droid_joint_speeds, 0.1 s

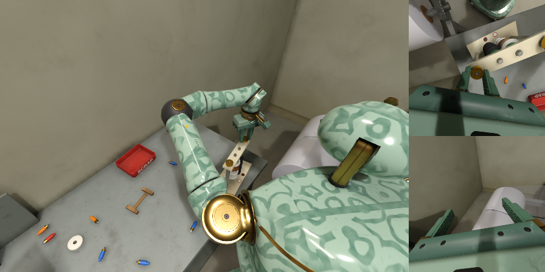R joints 26 4 13 144 148 107 145, 520 -342 1007, 92 -20 -34, -21 -98 2, 110. L joints 122 23 -102 99 -103 100 -124, 491 72 981, -1 0 -100, -26 97 0, 27. Torso joints 241. Base. Camera -115 312 1594, 72 -8 -69, -11 -99 1

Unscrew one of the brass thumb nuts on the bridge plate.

[0.00, 0.00, 0.00, 0.00, 0.00, 0.00, 0.00, 0.00, -0.09, 0.02, 0.12, 0.00, -0.13, 0.12, 2.13, 1.00, 0.000, 0.000, 0.000, 0.00]
